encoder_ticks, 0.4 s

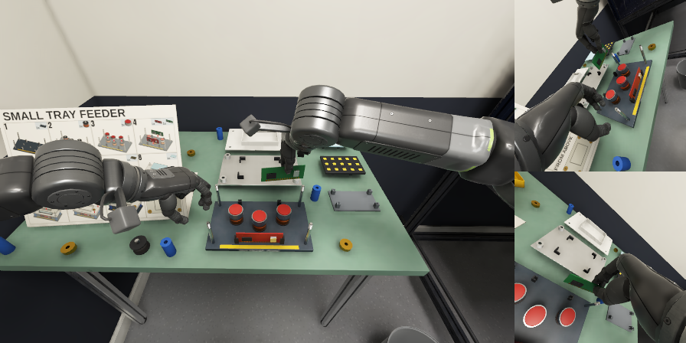R joints 105 30 -88 106 61 -85 76, 539 -68 152, 4 0 -100, 100 0 4, 0, tips 15 39 124, 24 50 125, 6 53 125, -10 43 56, -22 42 51. L joints 111 65 -100 131 78 -47 29, 421 142 126, 9 -12 -99, -71 69 -15, 34, tips 15 -22 124, 24 -71 125, 6 -71 125, -10 -40 66, -22 -39 59. Torso joints 217. Base. Head 1 35. Camera 139 2 490, 75 1 -66, 1 -100 0
3245,2393,1052,3251,2738,1086,2918,0,15,39,124,24,50,125,6,53,125,-10,43,56,-22,42,51,3316,2793,913,3538,2939,1519,2378,34,15,-22,124,24,-71,125,6,-71,125,-10,-40,66,-22,-39,59,217,0,0,2048,2056,2445

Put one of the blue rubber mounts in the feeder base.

3191,2291,1028,3230,2670,1075,3006,0,19,56,117,21,40,122,6,47,122,-10,43,56,-22,42,51,3263,2886,919,3441,3283,1446,1754,34,15,-22,124,24,-71,125,6,-71,125,-10,-40,66,-21,-39,59,217,0,0,2048,2056,2445
